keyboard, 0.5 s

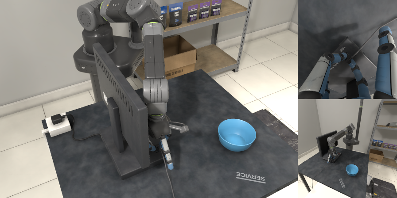R 4 774 656, 0 100 1, -90 0 -43, 9, tips 0 -13 146, 101 0 140, 0 12 147, -101 0 140. Camera 836, -2 65 76, 100 3 0

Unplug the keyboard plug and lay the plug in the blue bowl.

> r20 w1 x9 index -8 0 4 middle 0 0 -1 ring 8 0 3
